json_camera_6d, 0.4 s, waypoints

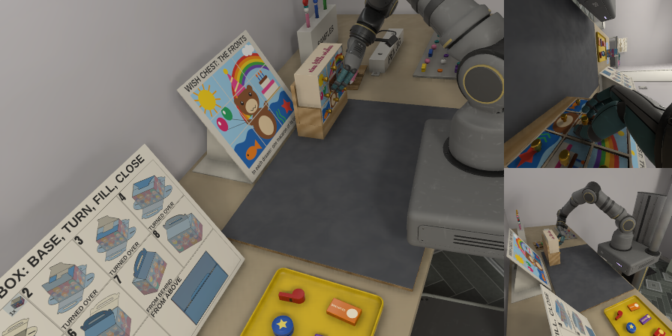R 220 -213 1127, -38 60 70, -31 63 -71, 24, tips 13 21 104, 18 58 105, 3 58 105. Base. Camera 677, -19 -77 -61
{"arm": {"position": [0.220, -0.213, 1.127], "rotation": [0.873, 0.485, 0.051, -0.311, 0.634, -0.708], "gripper": 0.024, "thumb": [0.013, 0.021, 0.104], "index": [0.018, 0.058, 0.105], "middle": [0.003, 0.058, 0.105]}, "base": [0.000, 0.000, 0.000]}

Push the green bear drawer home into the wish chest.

{"arm": {"position": [0.217, -0.214, 1.129], "rotation": [0.869, 0.493, 0.042, -0.320, 0.626, -0.711], "gripper": 0.025, "thumb": [0.013, 0.021, 0.104], "index": [0.018, 0.058, 0.106], "middle": [0.004, 0.058, 0.105]}, "base": [0.000, 0.000, 0.000]}
